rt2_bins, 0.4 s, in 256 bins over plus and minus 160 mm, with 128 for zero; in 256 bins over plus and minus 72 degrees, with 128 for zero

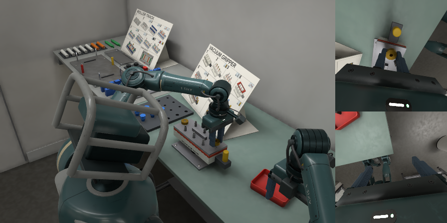R 375 -282 200, 0 0 -100, 0 -100 0, 110. L 490 100 114, 1 0 -100, -100 -3 -1, 27. Base. Camera -160 -534 821, 48 69 -54, 82 -57 -1

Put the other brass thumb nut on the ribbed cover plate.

0 128 128 128 128 128 128 0 129 128 123 128 128 128 215 128 128 128
